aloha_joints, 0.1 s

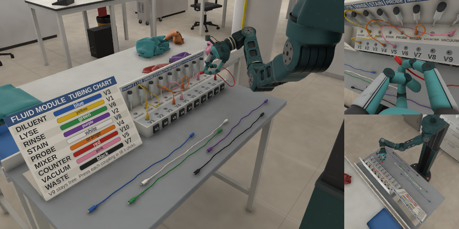R joints 43 46 73 77 -108 98, 578 -215 1078, 43 34 -84, -27 -84 -48, 15, tips 0 30 105, 8 5 147, -7 4 148. Torso joints 716. Base. Camera -168 782 1625, 59 -60 -54, -72 -69 0
[0.750, 0.809, 1.269, 1.352, -1.890, 1.719, 0.10, 0.000, 0.030, 0.105, 0.008, 0.005, 0.147, -0.007, 0.004, 0.148, 0.716, 0.000, 0.000, 0.000]

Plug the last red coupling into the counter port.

[0.703, 0.874, 1.187, 1.254, -1.904, 1.538, 0.08, 0.000, 0.030, 0.106, -0.005, -0.003, 0.138, 0.006, -0.004, 0.139, 0.716, 0.000, 0.000, 0.000]
